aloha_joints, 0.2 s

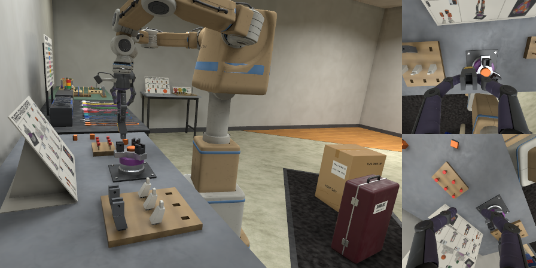R joints 87 22 -90 92 -76 -4 8, 428 -122 243, 10 20 -97, -88 48 1, 47, tips 0 -32 146, 0 32 147. L joints 102 19 -114 93 -70 10 -95, 411 193 236, 1 1 -100, 20 -98 -1, 21, tips 0 19 145, 0 -19 145. Torso joints 665. Base. Camera 354 1137 422, -23 -94 -24, -97 22 8
[1.781, 0.334, -1.989, 1.619, -1.219, 0.168, -1.667, 0.17, 0.000, 0.019, 0.145, 0.000, -0.019, 0.145, 1.527, 0.383, -1.563, 1.602, -1.333, -0.072, 0.132, 0.37, 0.000, -0.032, 0.146, 0.000, 0.032, 0.147, 0.665, 0.000, 0.000, 0.000]

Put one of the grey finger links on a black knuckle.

[1.764, 0.185, -1.999, 1.478, -1.200, 0.216, -1.647, 0.05, 0.000, -0.008, 0.131, 0.000, 0.020, 0.123, 1.525, 0.383, -1.564, 1.602, -1.331, -0.074, 0.131, 0.37, 0.000, -0.032, 0.146, 0.000, 0.032, 0.147, 0.665, 0.000, 0.000, 0.000]
